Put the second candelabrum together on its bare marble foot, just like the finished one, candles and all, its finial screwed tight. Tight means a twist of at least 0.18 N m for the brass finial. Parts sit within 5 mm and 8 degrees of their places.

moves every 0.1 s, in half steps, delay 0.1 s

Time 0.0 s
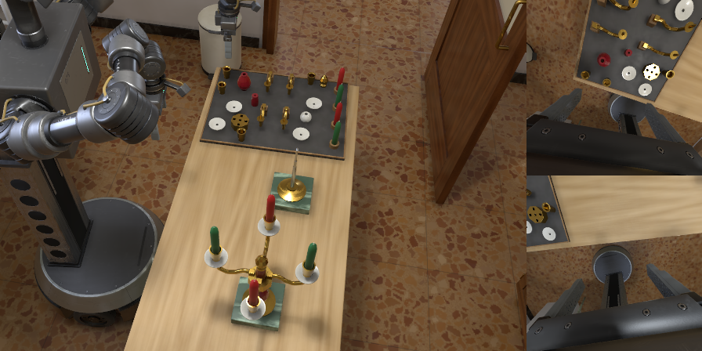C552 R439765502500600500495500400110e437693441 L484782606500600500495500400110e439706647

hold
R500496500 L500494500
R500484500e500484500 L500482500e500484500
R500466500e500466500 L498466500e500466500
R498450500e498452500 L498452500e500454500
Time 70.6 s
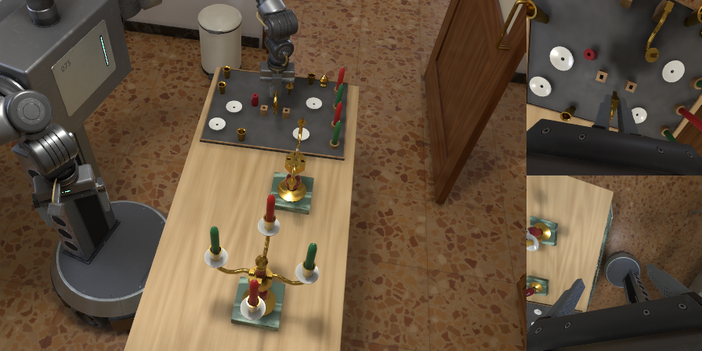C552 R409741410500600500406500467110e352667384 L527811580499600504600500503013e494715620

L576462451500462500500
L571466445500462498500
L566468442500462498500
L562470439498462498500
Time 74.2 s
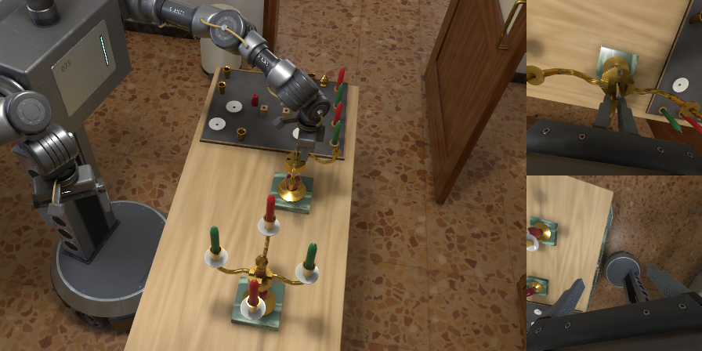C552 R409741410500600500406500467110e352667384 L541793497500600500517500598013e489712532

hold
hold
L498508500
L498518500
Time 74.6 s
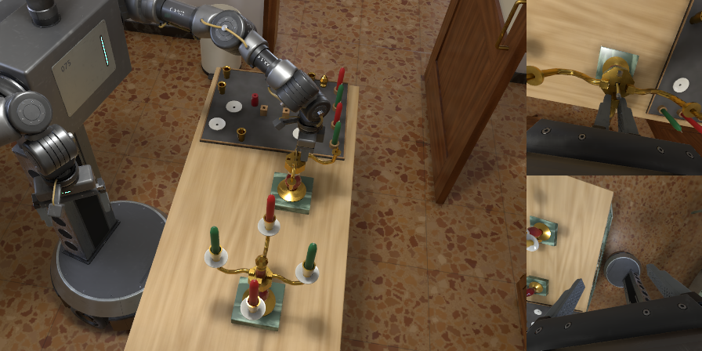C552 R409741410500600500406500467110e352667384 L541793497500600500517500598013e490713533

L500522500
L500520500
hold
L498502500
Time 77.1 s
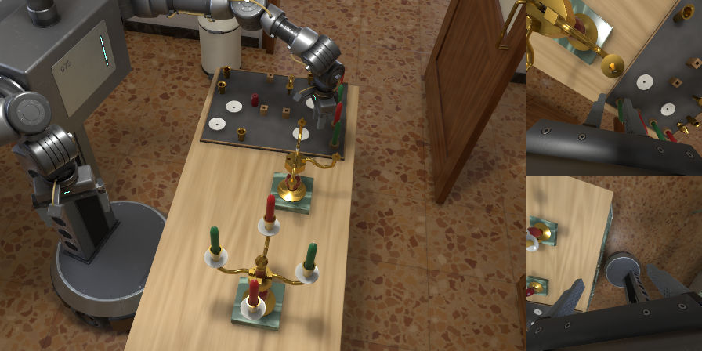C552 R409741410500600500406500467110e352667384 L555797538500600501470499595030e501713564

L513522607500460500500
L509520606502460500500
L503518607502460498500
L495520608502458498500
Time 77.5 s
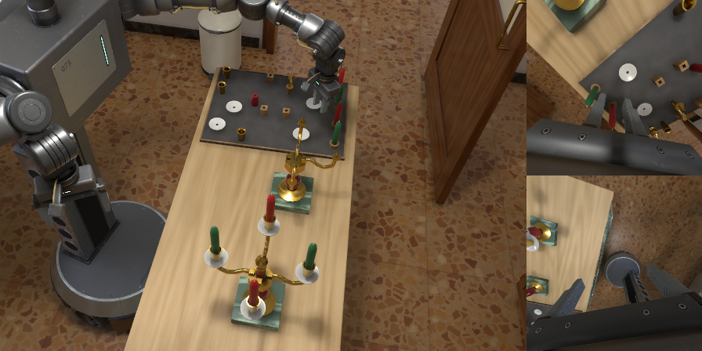C552 R409741410500600500406500467110e352667384 L557801557500600502447498585030e503715577

L492520610500458498500
L489522607500460500500
L486522603502460500500
L481524604502460500500
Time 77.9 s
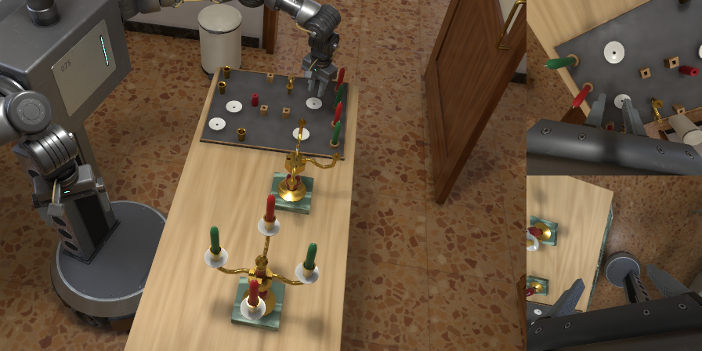C552 R409741410500600500406500467110e352667384 L555806582500600503423498563030e501719600

L477524604502460498500e476508588
L473524605502460498500e472508585
L467526606502458498500e468512585
L462526602500458498500e464514586
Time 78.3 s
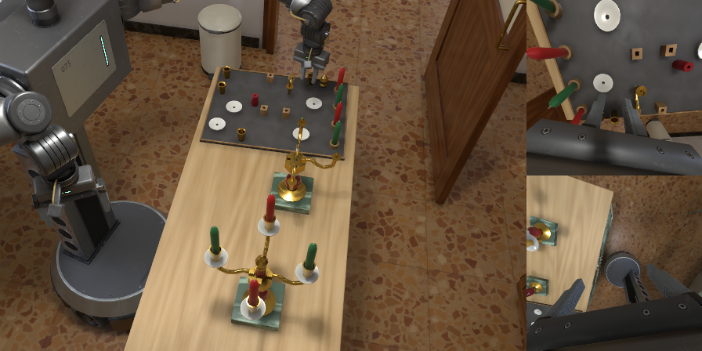C552 R409741410500600500406500467110e352667384 L551810600501600504409499542030e497720613

L457532597500462498500e461512580
Re500500500 L456534591500468498500e460516570
L462538576502478500500
L471540555502488500500
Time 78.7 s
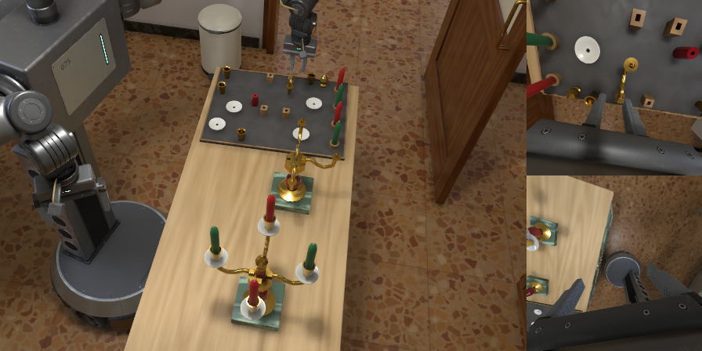C552 R409741410500600500406500467110e353666383 L542817620501600504402500518030e489723629

L486526530
hold
L500502502500500500500
hold
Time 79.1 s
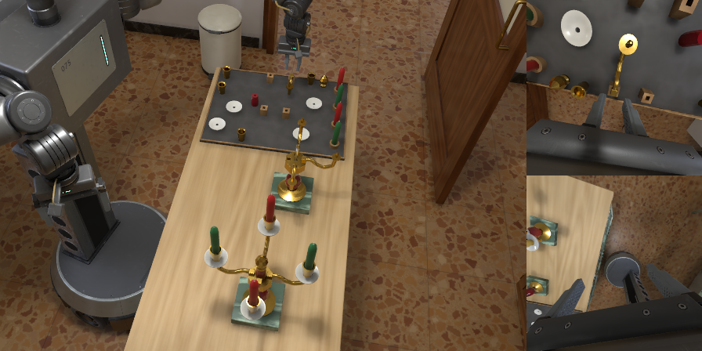C552 R409741410500600500406500467110e352667384 L540821625501600505401500515030e486726634

hold
L500526502
L500550502
L500556502
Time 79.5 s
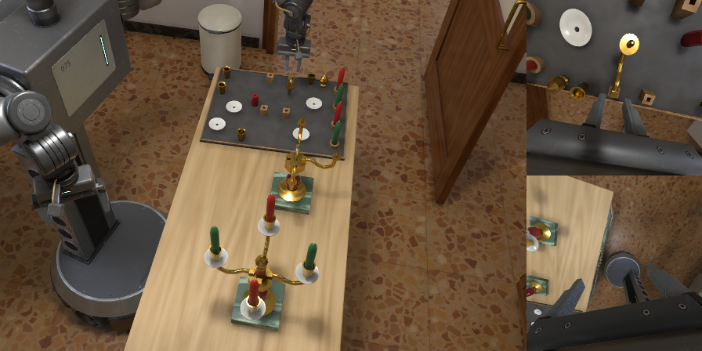C552 R409741410500600500406500467110e353667384 L540825626501600505401500515030e486726634

L500542500
L500524500
L500514500
hold
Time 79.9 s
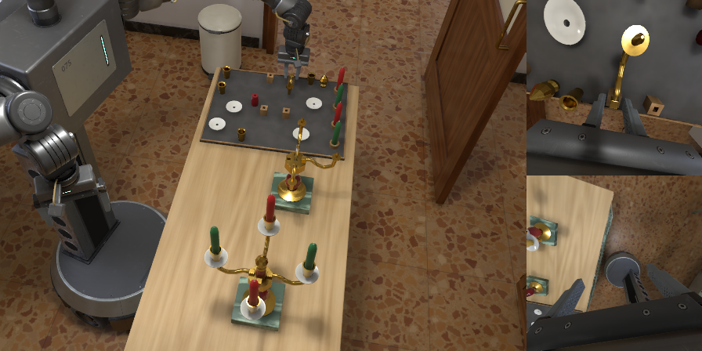C552 R409741410500600500406500467110e353667384 L540832626501600505401500515030e487732631

hold
hold
L500500500500500500470
hold
hold
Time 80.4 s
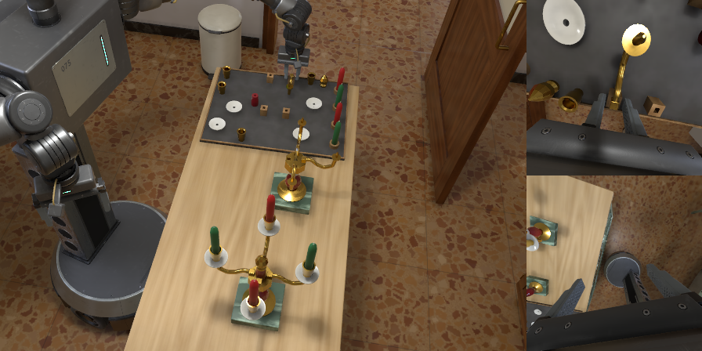C552 R409741410500600500406500467110e353667384 L540833626501600505401500515019e487732631

hold
hold
hold
L500490500
L498476500
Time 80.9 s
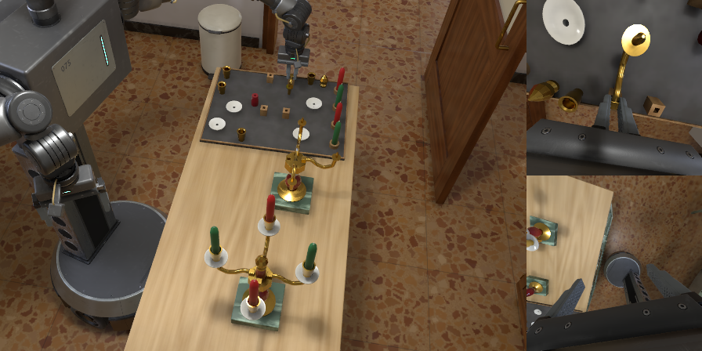C552 R409741410500600500406500467110e353667384 L540833626501600505401500515013e487732631

L498462502
L498456502
L493456493
L488460475500502500500
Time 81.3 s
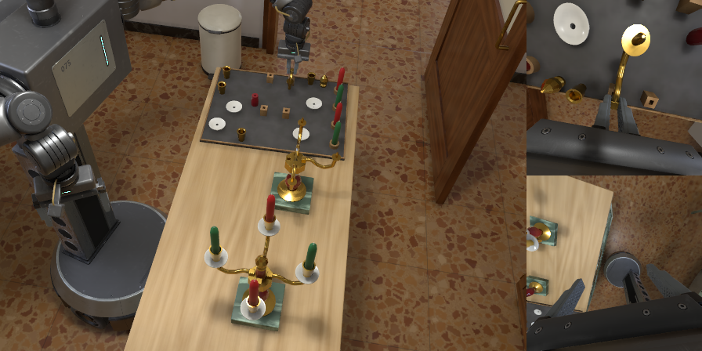C552 R409741410500600500406500467110e352667384 L540825626501600505401500515013e486729633

L490470471
L493484483
hold
L498500498
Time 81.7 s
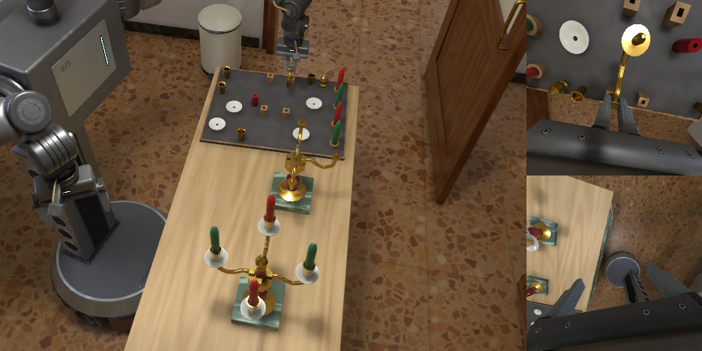C552 R409741410500600500406500467110e353667384 L538820622501600505401500516013e485725635

hold
L497498494498502500500
L490486469498508500500
L481474440498518500500
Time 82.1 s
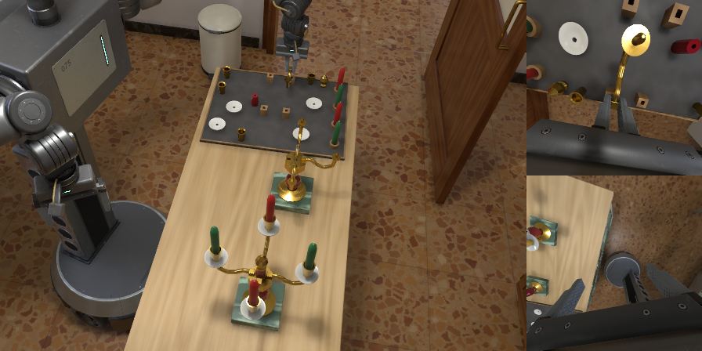C552 R409741410500600500406500467110e353667384 L537820620501600504402500518013e485725636

L474466417500528500500e509476493
L471466407500536500500
L472466403498538502500
L476468402498540502500e520478469
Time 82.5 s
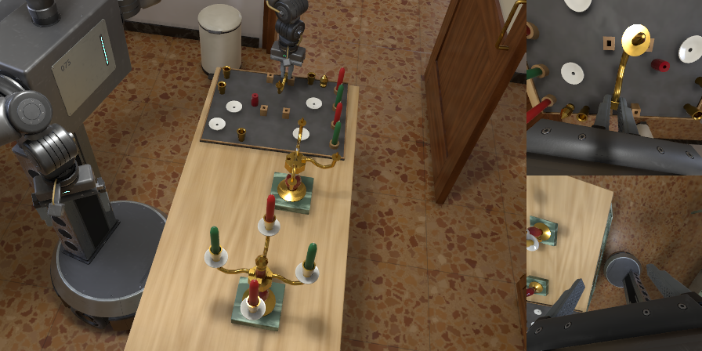C552 R409741410500600500406500467110e353667383 L532813602502600504408500540013e487721633

Re498500502 L480466402498540502500e525470460
L480468402498540502500e527470452
L482468400498540502500e529466445
L484468401498540502500e528466441
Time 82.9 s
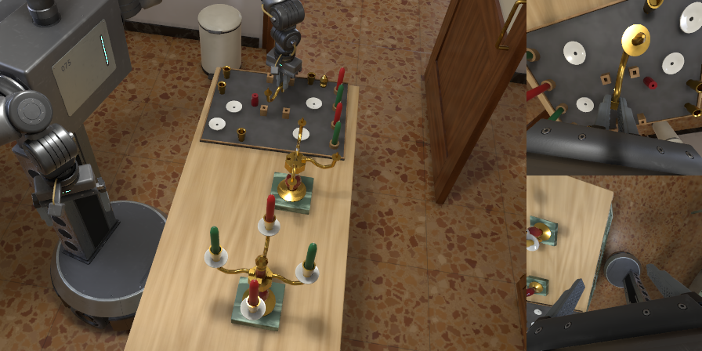C552 R409740410500600500406500467110e352667384 L528808585502600503421500561013e491717627

L486466401498540500500e525466438
L488464401498538500500
L488466401498540502500
L490466400498540502500e521462418
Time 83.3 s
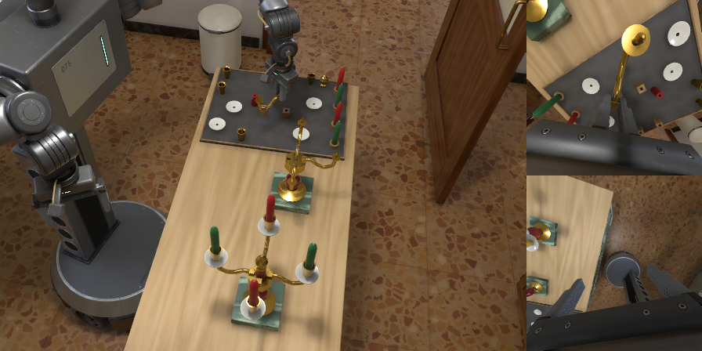C552 R409741410500600500406500467110e352667384 L525800562502600501444500583013e497709610

L494468400498538502500e518458413
L497468397498538500500e514462411
L499468397500540502500e511476408
L504470398500540502500e507480406
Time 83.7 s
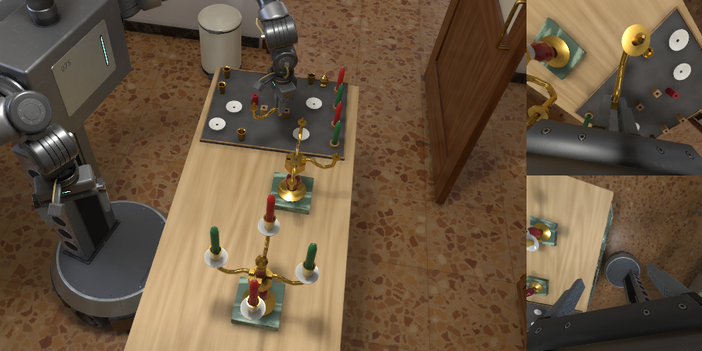C552 R409741410500600500406500467110e352667384 L524794541501600501469500595013e500702592

L506468400498540500500
L506470402498538500500
L506470398498540500500
L510474398500538502500
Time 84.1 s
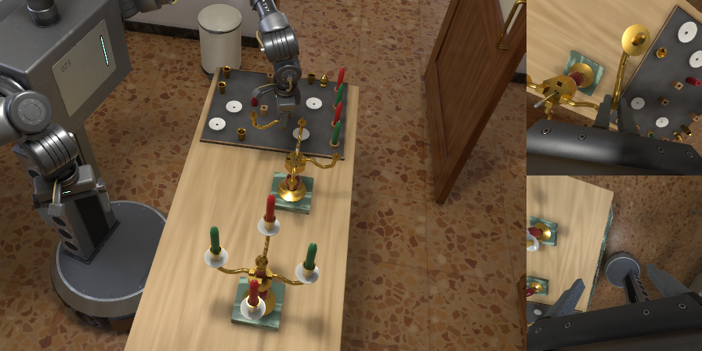C552 R409741410500600500406500467110e352667384 L526788524500600500493500600013e500699578

L514480399500534500500
L516488401500528500500
L513502423500518500500
L511512448
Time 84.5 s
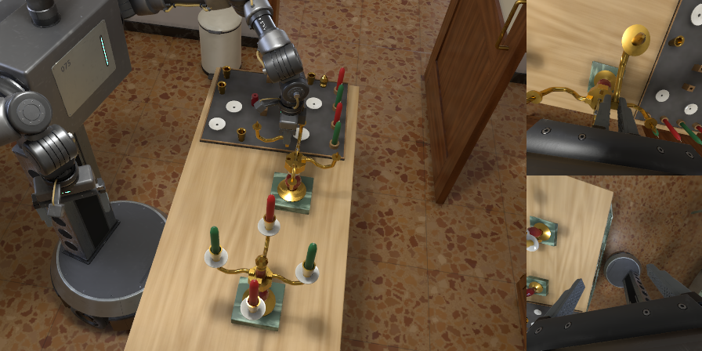C552 R409741409500600500406500467110e352667384 L528785503499600500515500599013e497698556

L507512477
hold
hold
hold
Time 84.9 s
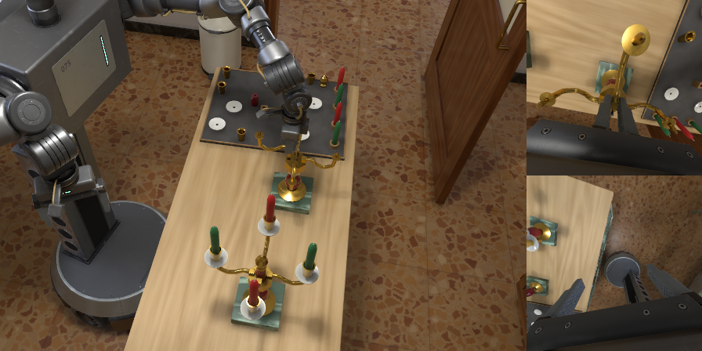C552 R409741410500600500406500467110e352667384 L530787499500600500517500599013e494700547

hold
L500510500
L500522500500502500500
L500526500
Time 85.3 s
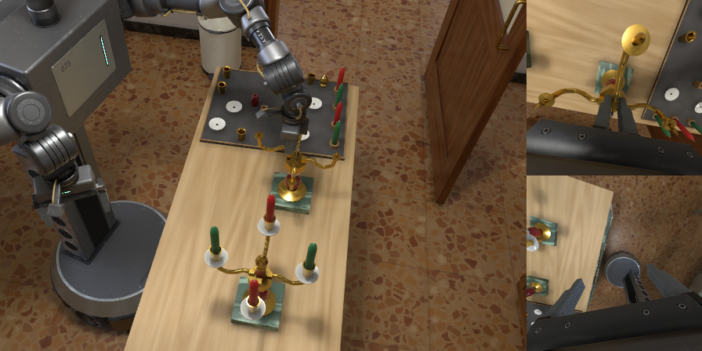C552 R409741409500600500406500467110e352667384 L529789499500600500517500598013e495702547

L500520500
L498516502
L498514502
hold
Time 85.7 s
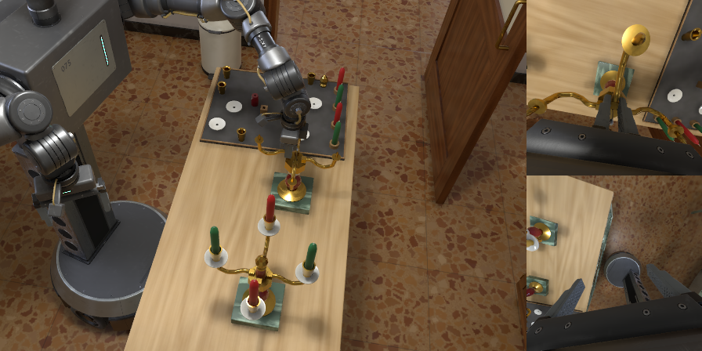C552 R409741410500600500406500467110e352667384 L529793499500600500518500598013e495704547

hold
hold
hold
L500508500
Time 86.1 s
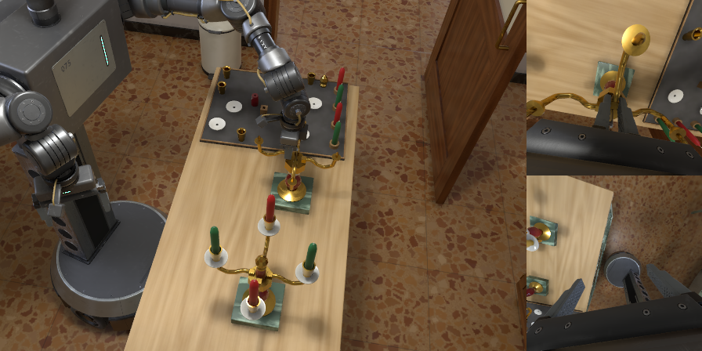C552 R409741410500600500406500467110e352667384 L529793499500600500518500598013e495704547

L500518500
L500522500
L498518502
L498512502
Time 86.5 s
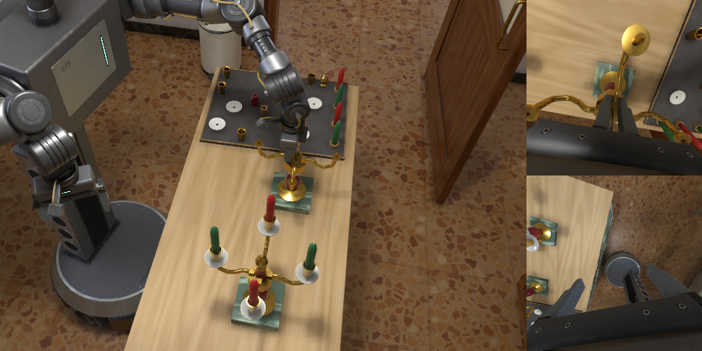C552 R409741410500600500406500467110e352667384 L529797499500600500518500598013e496707547

hold
L500502500
hold
hold
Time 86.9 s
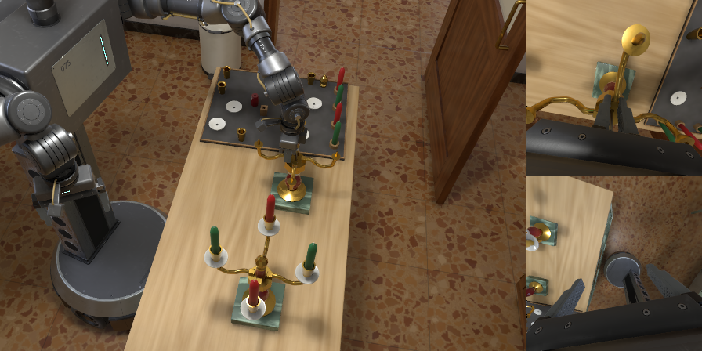C552 R409741410500600500406500467110e352667384 L529797499500600500518500598013e496707547

L500502500500500500517
hold
hold
hold
hold
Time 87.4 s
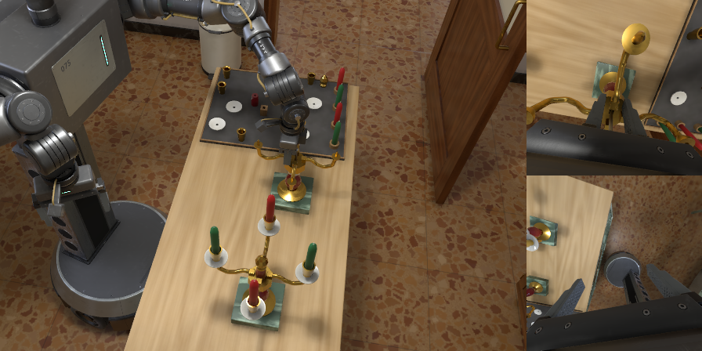C552 R409741410500600500406500467110e352667384 L530798499500600500518500598030e496707547

hold
L500484500
L500460500
L496450517
L489462548
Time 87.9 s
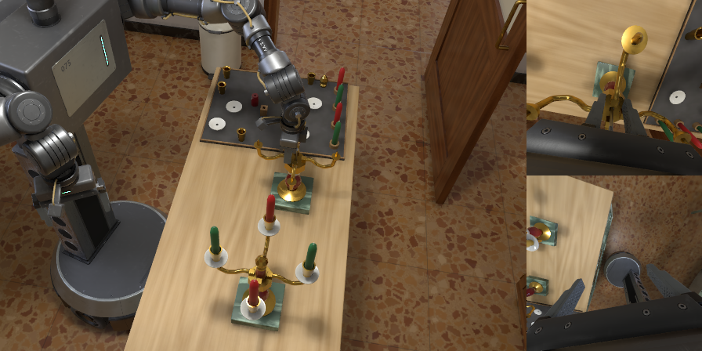C552 R409741410500600500406500467110e352667384 L530793499500600500518500598030e496703548

L483484581500498500510e521470592
L478508602500496502500e522482612
L473524611500494502500
L471534611
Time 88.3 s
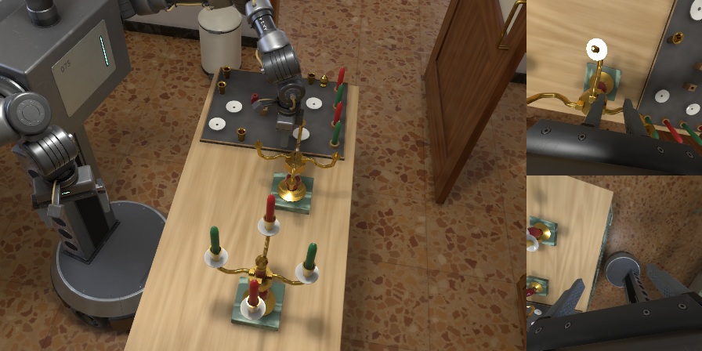C552 R409741409500600500406500467110e352667384 L526790512500600500517500599039e499699563

L469536607500496500500
L469536609500496500500
L470536613500494502500
L472536615
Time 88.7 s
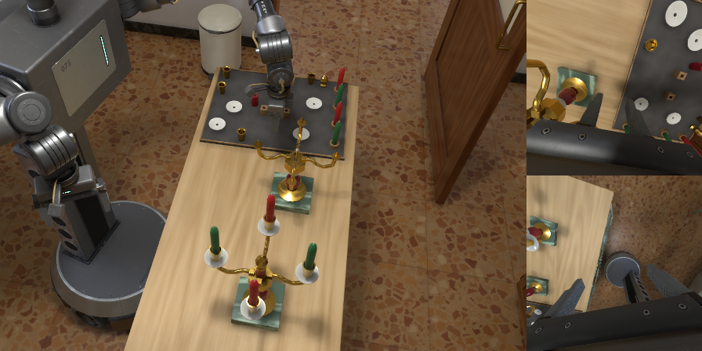C552 R409741409500600500406500467110e352667384 L521797535500600500513500599040e501702587

L472536617500496502500e481516608
L472536613500496500500e476518600
L471534611500494500500e470520599
L473536611e464534602
